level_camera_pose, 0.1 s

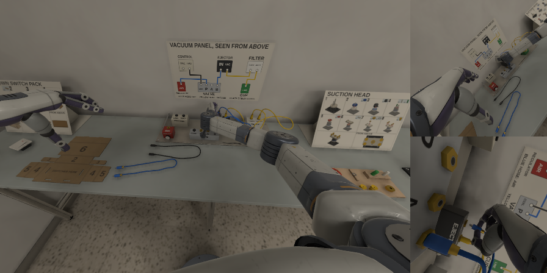R 89 513 703, 74 38 55, -59 -2 80, 1, tips 19 35 106, 19 56 108, 7 45 62, -10 44 56, -22 42 51. L -309 239 266, 16 94 31, -42 34 -84, 96, tips 15 12 123, 21 -106 124, 4 -106 125, -13 -107 122, -28 -104 102. Base. Head -13 46. Camera 616, 0 72 70, 100 0 0
R522628426574538555441498580001t500500500i500500500m500500500r500500500l500500500 L423560317516594531458534416096t500500500i500500500m500500500r500500500l500500500 B500500500 E500500

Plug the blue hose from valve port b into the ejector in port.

R522630426574540554441502580000t500512494i503488492
